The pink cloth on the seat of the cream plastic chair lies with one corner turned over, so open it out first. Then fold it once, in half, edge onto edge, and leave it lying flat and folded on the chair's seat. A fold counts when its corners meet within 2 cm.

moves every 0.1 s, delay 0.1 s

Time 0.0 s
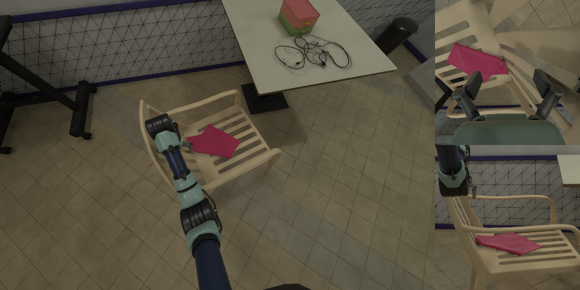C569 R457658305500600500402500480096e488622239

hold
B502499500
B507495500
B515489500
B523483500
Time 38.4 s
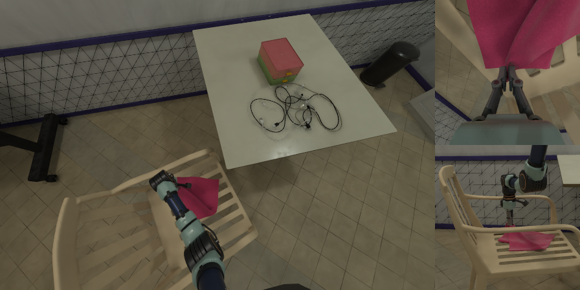C569 R444710271500600500496500400004e491636213

R501520511500498500500
R501523512500498500500
R501521508
R500513503
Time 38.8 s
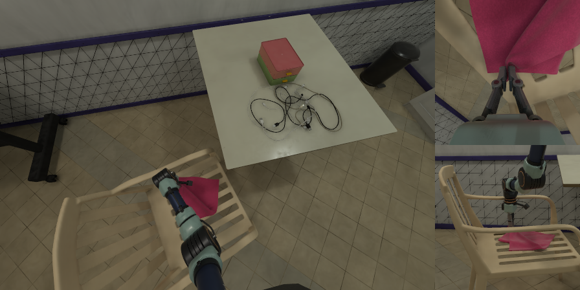C569 R444717274501600499498499400004e488633218

hold
hold
hold
R500499500500500500529
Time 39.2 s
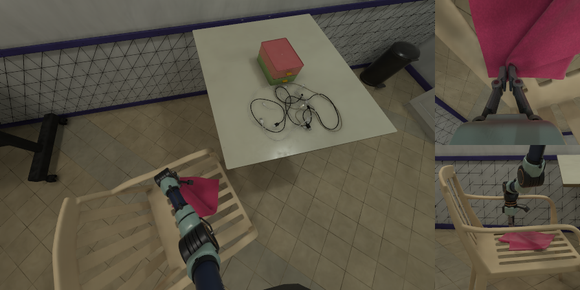C569 R444720275500600500498500400004e487632219

R500497500
R500495500
R500494500
R500492500
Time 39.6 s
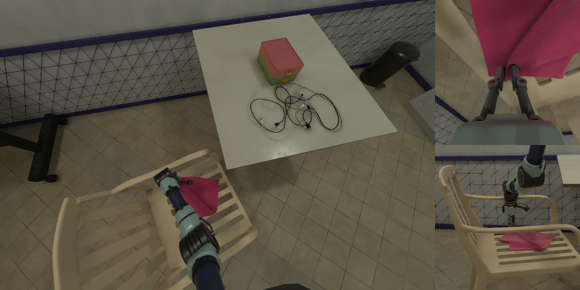C569 R444719275500600500498500400015e487633219

R500489499
R502485494500501500500
R505481488500503500500
R510482477500508500500
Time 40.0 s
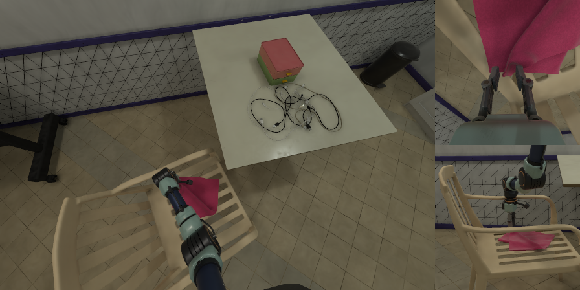C569 R444714274500600500498500400033e489634216

R514485467500512500500
R517491460499515500500
R519496456499517500500
R519500455499518500500
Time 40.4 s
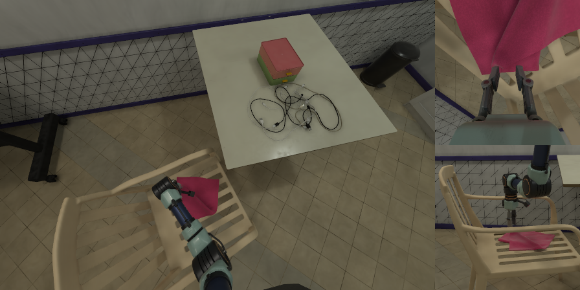C569 R448707264500600501485501401033e498639203

R519502454499518500500
R519505455499517499500
R519509456499516499500
R516513461499513500500
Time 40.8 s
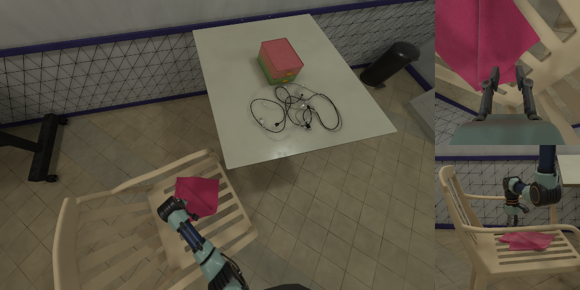C569 R457707242500600500457500410033e511642188

R514515466500510500500
R509510479500506500500
hold
hold
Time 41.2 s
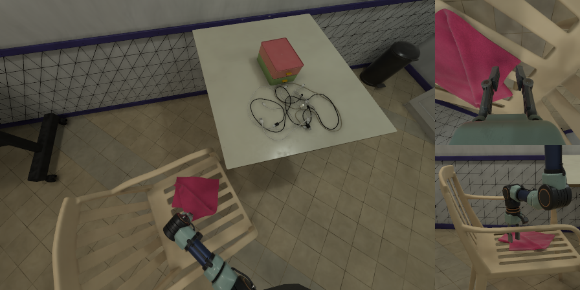C569 R463713229501600501444501417033e520641180

hold
R499503502499507500500
R498506505500514500500
R497507507500517500500
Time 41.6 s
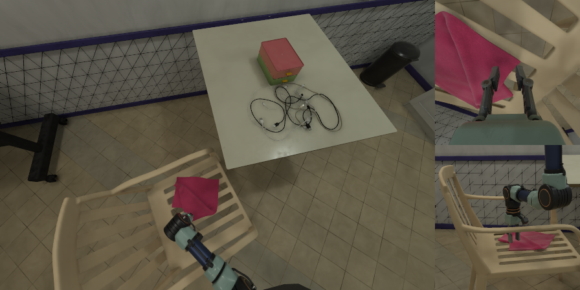C569 R463713229500600500441500419033e520641181

R497507506500518500500
R498506506500517500500
R497507506500517500500
R497509505500515500500
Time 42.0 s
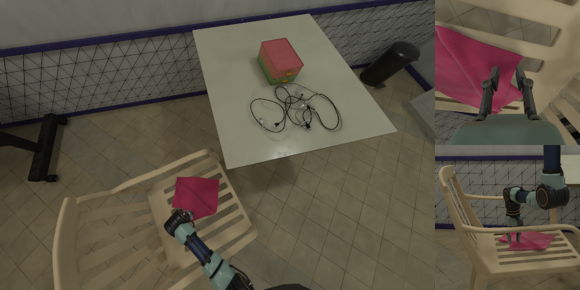C569 R462716231500600500424500435033e517641182

R498512504500511500500
R499514503501506501500
R500514501
R501509500500500500500
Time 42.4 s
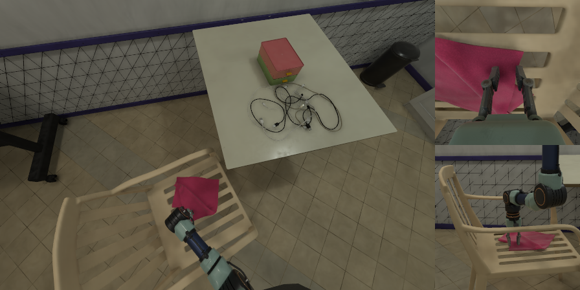C569 R461720234500600500413500451033e515641184

hold
hold
hold
R500501500500500500490
R500501500500500500490
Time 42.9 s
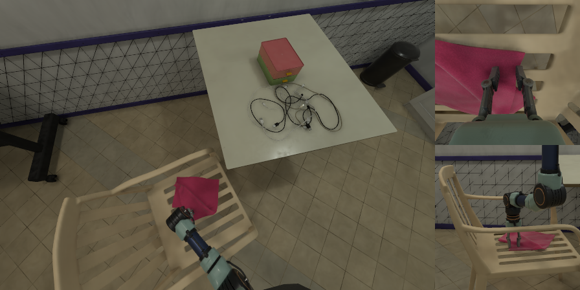C569 R461723234500600500413500451033e515641185

R500501499500500500490
R500502499500500500490
R500502499500500500490
R501501500500500500492
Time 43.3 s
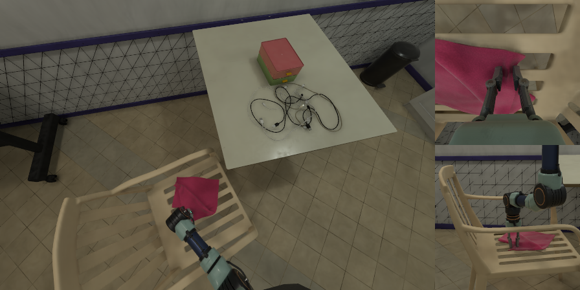C569 R461723234500600500413500452017e515641185

R501501500500499500493
R501501499500499500495
hold
hold
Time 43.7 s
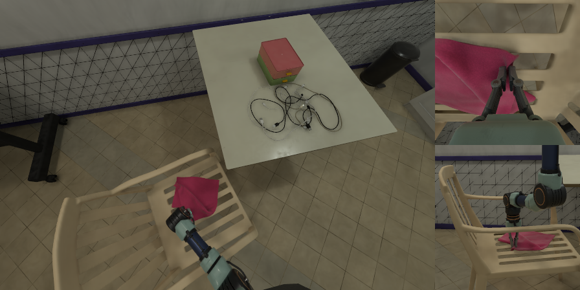C569 R461723234500600500413500451005e515641185

R500501499499500500500
hold
hold
R503493502500498500500
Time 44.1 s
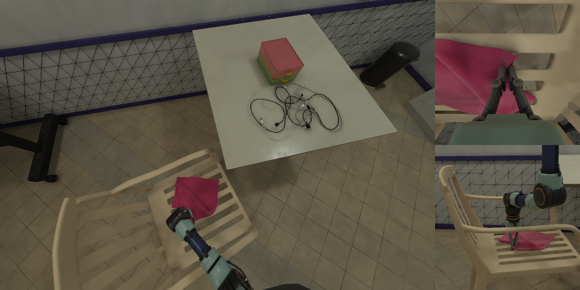C569 R461723234500600500413500451005e515641185

R506483506500496500500
R511475512500492500500
R514471518500487499500
R519470525500484499500
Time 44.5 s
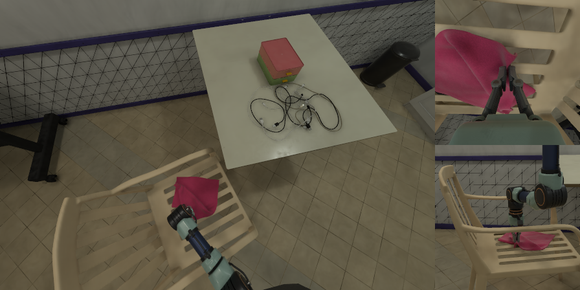C569 R464715237499600500417499444005e516641183

R524474529500483499500
R527480533500482499500
R529487535501482499500
R529496537501482499500
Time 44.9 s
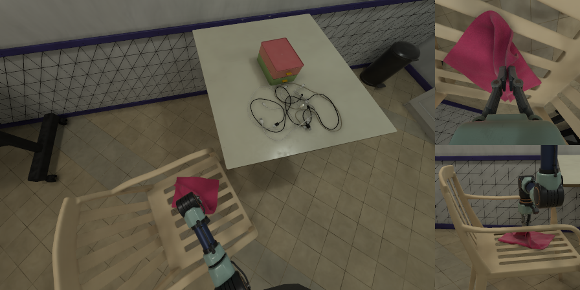C569 R474705250499600499434499425004e514641184

R529505536501482499500
R528514534501481499500
R525519530501483499500
R516514519501489499500
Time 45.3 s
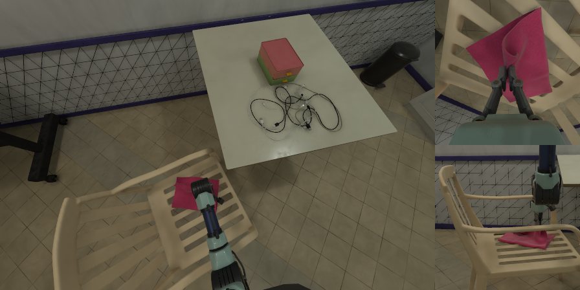C569 R486709264499600499456499410004e510642191

R506504507
hold
hold
R500500501500499500500
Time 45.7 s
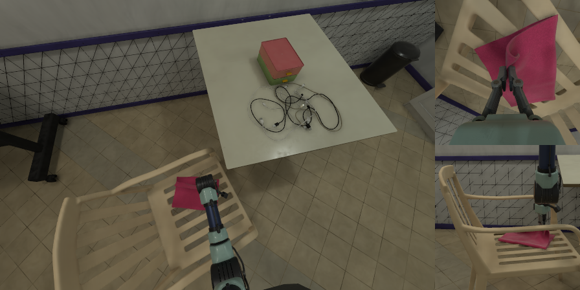C569 R489711267500600500461500408004e509641195

R501501501
R504506504500496500500
R507510509500492500500
R508513511500491500500
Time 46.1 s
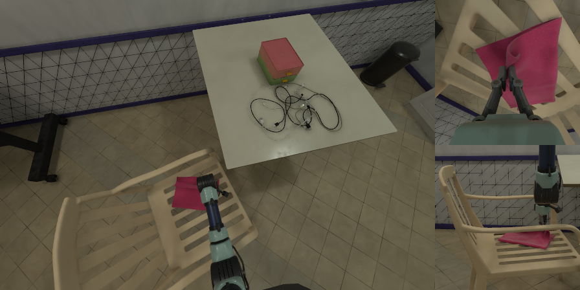C569 R490713269500600500465499406004e509641195

R508514511501492499500
R507515507501495499500
R505514505
R502508502
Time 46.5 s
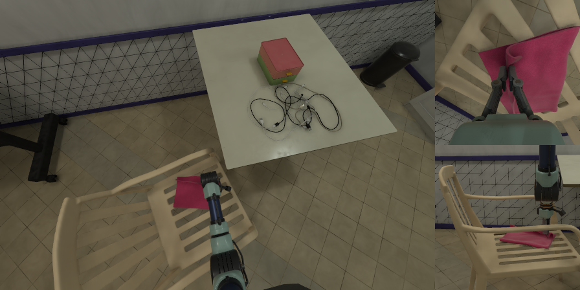C569 R493718272500600500474500403004e509641200

R500503501
R500500500
hold
hold
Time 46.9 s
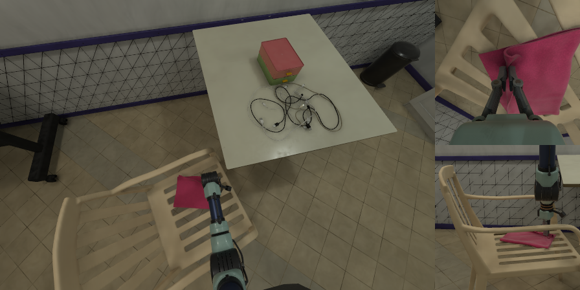C569 R494720273500600500474500403004e508641201

hold
R500499500500500500534
R500497500
R500495500
R500495500
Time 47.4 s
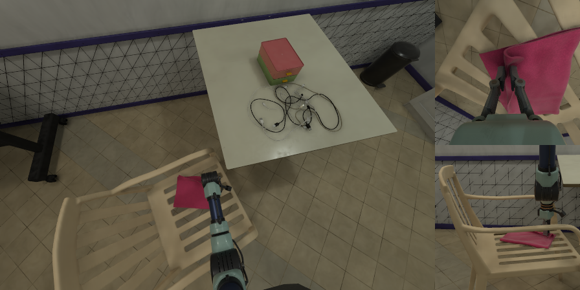C569 R494719273500600500474500403015e508641201

R500494500
R500492500
R500489500
R500485499
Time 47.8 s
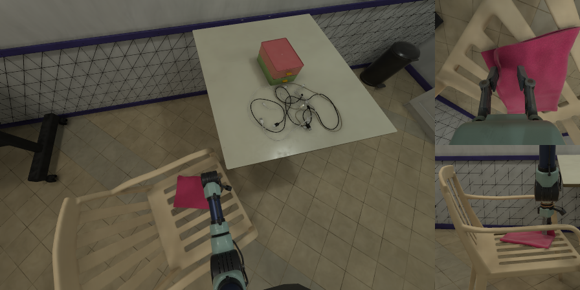C569 R494717273500600500474500403039e509641200

R500481494
R500479487
R499481477
R499486469
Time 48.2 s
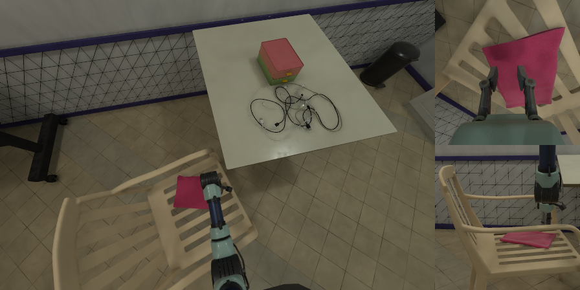C569 R494710271500600501474501403039e509641196

R499489463
R499490461
R500490460
R499491459
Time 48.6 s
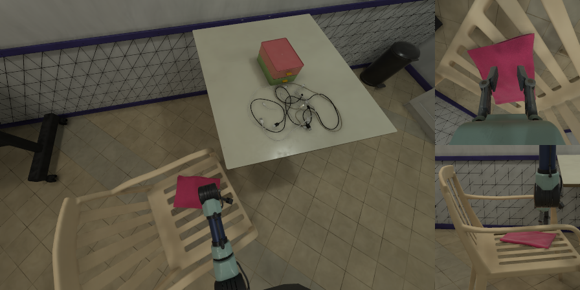C569 R493703256500600501474501403039e513641182

R499490457
R499489455
R500489454
R499489453
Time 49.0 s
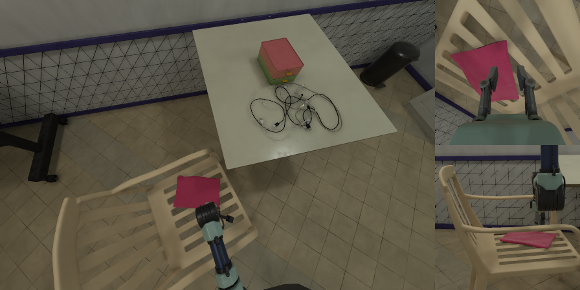C569 R493698238501600501474501403039e519638166

R499489451
R500489453
R500493470
R500498490
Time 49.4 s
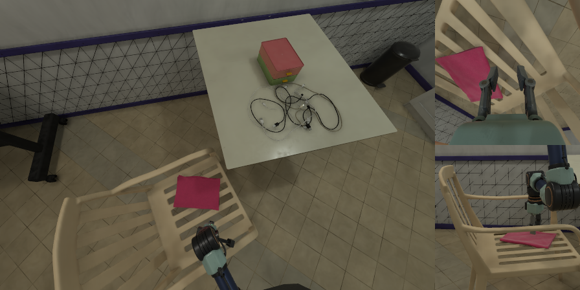C569 R492693218501600501474501403039e534631154

R498500500499500501500
R499500500
hold
hold
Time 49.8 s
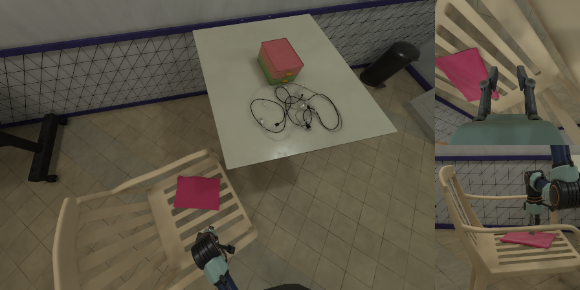C569 R492693215500600500474500403039e536630152

hold
hold
hold
hold
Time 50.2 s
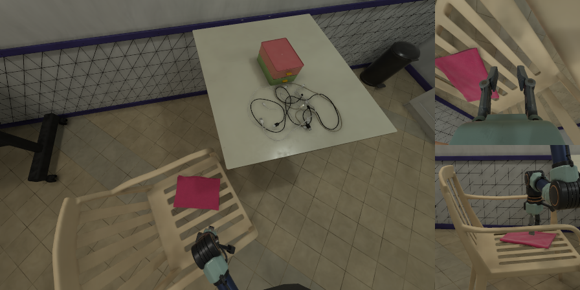C569 R492693215500600500474500403039e536630152

hold
hold
hold
hold
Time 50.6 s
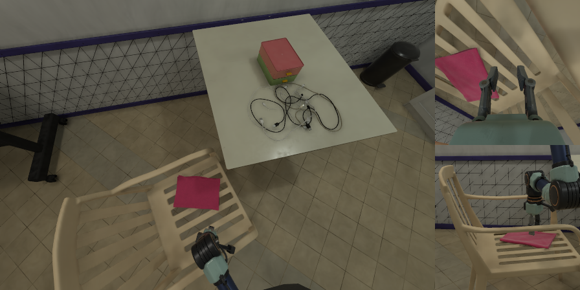C569 R492693215500600500474500403039e536630152

hold
